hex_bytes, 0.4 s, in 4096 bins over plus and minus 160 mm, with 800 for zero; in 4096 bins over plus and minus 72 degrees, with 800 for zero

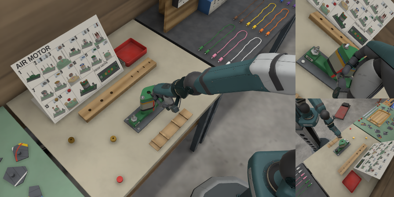R 54 826 552, -2 100 -4, -73 1 68, 5, tips 18 30 107, 19 56 109, 7 44 64. Base. Camera 964, 0 82 58, 100 0 0

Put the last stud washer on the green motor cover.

65FAAA61E80480D87BFFF800800800800800800800800800800800800
